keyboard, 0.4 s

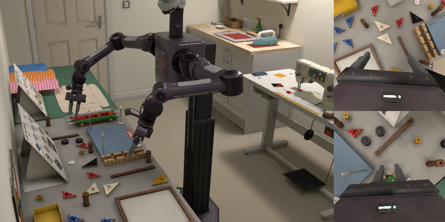R -537 894 1947, -13 89 -43, -96 -1 27, 31. L -134 783 1372, -42 91 5, 13 0 99, 110. Base. Camera 997, 1 41 91, 100 -1 0

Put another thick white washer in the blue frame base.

R> d67 r42 q7 x31
